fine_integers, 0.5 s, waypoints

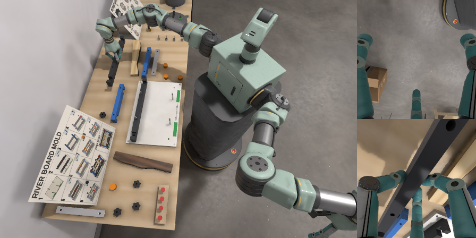R 443 -663 85, 0 0 -100, -80 60 0, 22, tips 0 -27 146, 12 9 143, -13 9 143. L 186 578 313, 0 0 -100, 0 -100 0, 142, tips 0 82 147, 71 -41 147, -71 -41 147. Base. Camera 564 320 1002, -22 -37 -90, -84 54 -1
44257,-66279,8466,-14066,28064,25,2185,0,-2650,14642,1195,862,14301,-1273,890,14287,18567,57822,31300,-31415,-2,30,14210,0,8201,14656,7110,-4105,14652,-7109,-4105,14653,0,0,0

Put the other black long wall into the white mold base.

43930,-64639,16356,-14066,28087,26,737,0,-637,13741,1377,-334,14061,-1412,-218,14059,18576,57839,31287,-31426,0,16,14210,0,8202,14656,7110,-4105,14652,-7110,-4105,14652,0,1,0
